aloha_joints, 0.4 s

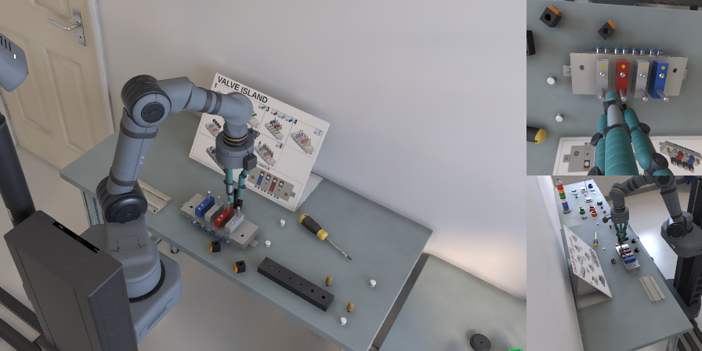R joints -50 79 10 109 -20 71 86, 429 -32 1008, 0 -1 -100, -71 70 -1, 24. Torso joints 733. Base. Camera -434 -607 2087, 63 35 -69, 55 -83 7
[-0.868, 1.376, 0.178, 1.904, -0.353, 1.237, 1.503, 0.19, 0.733, 0.000, 0.000, 0.000]

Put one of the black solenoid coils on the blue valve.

[-1.026, 1.322, 0.151, 1.944, -0.342, 1.227, 1.966, 0.14, 0.733, 0.000, 0.000, 0.000]
